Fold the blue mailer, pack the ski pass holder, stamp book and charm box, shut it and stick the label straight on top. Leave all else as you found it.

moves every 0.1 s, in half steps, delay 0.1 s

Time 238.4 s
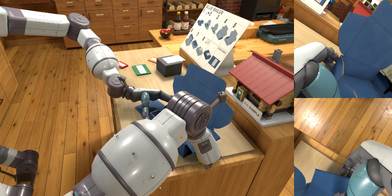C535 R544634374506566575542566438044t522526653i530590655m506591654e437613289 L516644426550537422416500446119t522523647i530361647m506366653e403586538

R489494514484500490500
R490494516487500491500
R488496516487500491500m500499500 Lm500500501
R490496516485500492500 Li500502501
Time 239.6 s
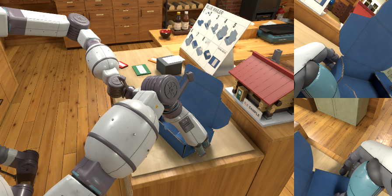C535 R539634381522583552552535422044t522526653i530590655m506590654e440612292 L516644426550537422416500446119t521522647i530364649m506366654e403586538

hold
Rm500499500
Rm500499501 Lm500500499
R498502501498500499500
R497508503494500495500 Li500502500
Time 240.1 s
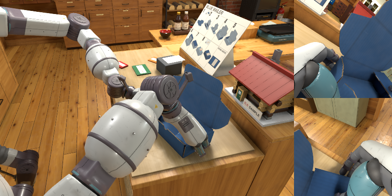C535 R539634381522583551552535422044t522526653i530590655m506590654e440612292 L516644426550537422416500446119t521522647i530363649m506366654e403586538

R495512504492500494500
R495512506489500493500
R497510505489500493500
R499512504489500493500 Lt501500500
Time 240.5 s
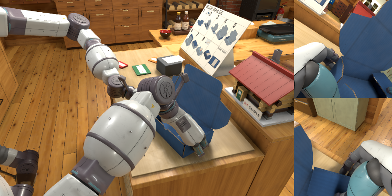C535 R539636382525585547553528420044t522526653i530590655m506590655e440612292 L516644426550537422416500446119t521522647i530364649m506366653e403586538

R499512502490500495500t499500501
R499512502490500495500m500500499
R499508502492500494500
Rt499500500
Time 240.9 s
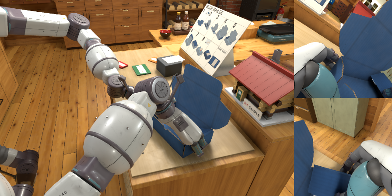C535 R539639382529587540555520419044t521526654i530590655m506590655e440613293 L516644426550537422416500446119t521522647i530364649m506366653e403586538

Lt500500501i500500501
R500502500 Li501500500
Li501500500
Rt500500499 Li500501500
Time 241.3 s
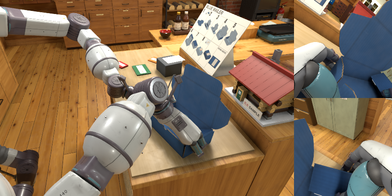C535 R539639382530587539555517418044t521526654i530590655m506590654e440613294 L516644426550537422416500446119t521523647i530363649m506366653e403586538

Rt500501499i500499500m500501500
R502504499498500499500i500495500
R501506498t501500500 Lt501499500
R503508497497500497500t500504500i500498500m500499500
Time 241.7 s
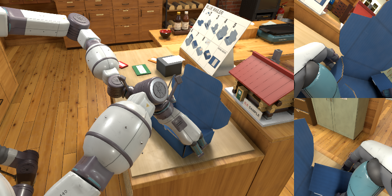C535 R539639382531587538555516418043t521526653i530588655m506591654e440613294 L516644426550537422416500446119t521523648i530363649m506366653e403586538

R503508497495500497500t501516497i500493498m500495499
R503508497495500497500t502525494i500488496m500492498 Lt500499500
R503506497t501519495i500489497m500494498
R501504498498500499500t501513497i500488497m500494499
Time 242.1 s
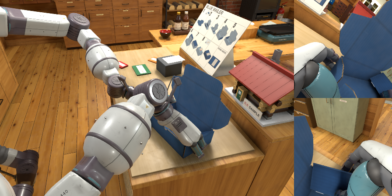C535 R539641382532588536555513418027t522537651i530583653m506587653e440613294 L516644426550537422416500446119t522522647i530363649m506366653e403586538

Ri499489498m500495500
Rt500507499i499489498m500495500
Rm500496500
Rt500501501i500497500m500498501
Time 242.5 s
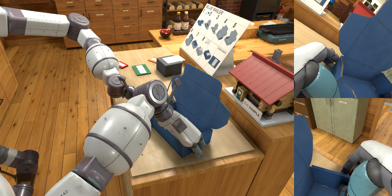C535 R540641381533588535555512418010t522547650i529574652m506579652e440614294 L516644426550537422416500446119t522522647i530363649m506366653e403586538

Rt500497502i500499501m500500501
Rt500498501i500497500m500500501
R500502500499500498500t501506498i500493498m500498499 Lt500500499m500501501
R501504498497500497500i500492497
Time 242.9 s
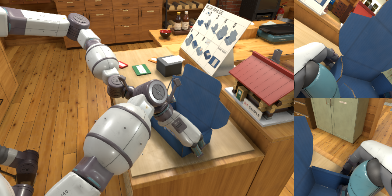C535 R539641381533588535555512418013t521544651i529575653m506578653e440614294 L516644426550537422416500446119t522522647i530363649m506366653e403586538

R503506497495500497500t501509497i500491497m500496499
R504504499495500497500t501505499i500493498
R502506499495500497500t500500501i500498500m500500501 Lm500501500
R501506498495500497500t500501501i500497500 Lt499500501
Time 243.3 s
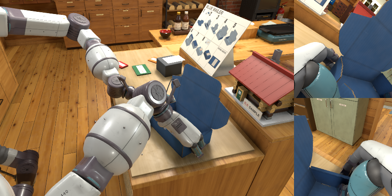C535 R540642380535588532555509417006t522547650i529572652m506575652e440614294 L516644426550537422416500446119t522522646i530363649m506366654e403586538

Rt500503500m500500501e501494498
hold
Rt500501500i500499500
R500504500t499497501i500501501m500501501
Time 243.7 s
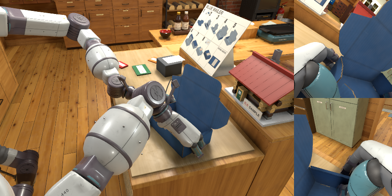C535 R540642380536588530555506417008t522545652i529572653m506575653e440613294 L516644426550537422416500446119t521523647i530363649m506367653e403586538

Rt499498500i500500501
R499504498498500499500t500506499i500495499m500498500
R501502498497500497500t501510497i500493498m500497499 Lt500499500
R503502497495500497500
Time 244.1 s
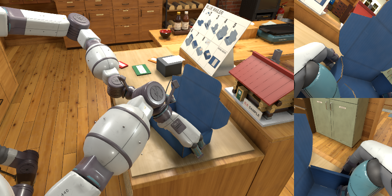C535 R540643380536588530555505417008t521544652i529572654m506575654e440613294 L516644426550537422416500446119t521523647i530363649m506367653e403586538

R503502497495500497500t501509498i500494498m500497499
R503502495495500497500 Lt500499501
R503500495497500497500t501510497i500492497
R501502498498500499500t501513496i500491497m500497499
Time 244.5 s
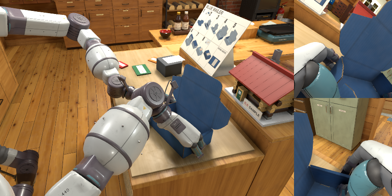C535 R541643379538589527556502417005t522546652i530571654m506572653e440613294 L516644426550537422416500446119t521522647i530364649m506367653e403586538

Rt501516494i500489496m500496498 Li500499500
Rt501517494i499488495
Rt501519493i499486495m501495498
Rt502521492i499484494m501494498 Li500501501
Rt502523491i500483493m501494497 Lt500500499
Rt502524491i500482493m500493497
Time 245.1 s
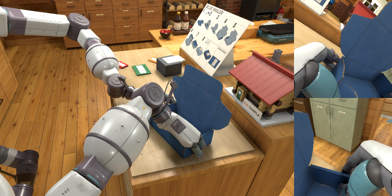C535 R541643379538589526555500417004t522547652i529571654m506572653e440613294 L516644426550537422416500446119t521522648i530363649m506367653e403586538

Li500501500
Li500502500
Lm501500499
Lm500500499
Lm500499500
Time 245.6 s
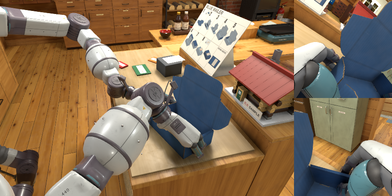C535 R541643379538589526555500417004t522547652i531570654m506571653e440613294 L516644426550537422416500446119t522522647i530364650m506367653e403586538

Lm500500501
R502504499499500498500
R502506499498500499500 Lt500499501
R501510502498500499500
R501514502498500499500 Lt499499501
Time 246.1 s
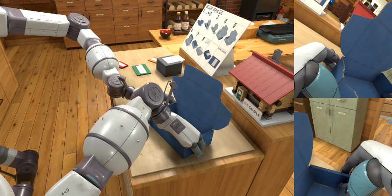C535 R541643379540588525555499417003t522547652i531570654m506571653e440613294 L516644426550537422416500446119t522522647i530364650m506366654e403586538

R501516502496498499500
R501518502496498499500
hold
hold
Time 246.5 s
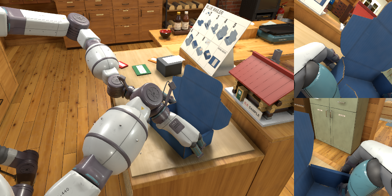C535 R541643379541588524555497417003t522547652i531571654m506571653e440613294 L516644426550537422416500446119t521522648i530364650m506366654e403586538

hold
Lm500500499
Lt500500499
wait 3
R502510501503500503500t501518494i499487495m500494498
R502504499506500505500t500506498i499495498m500498499
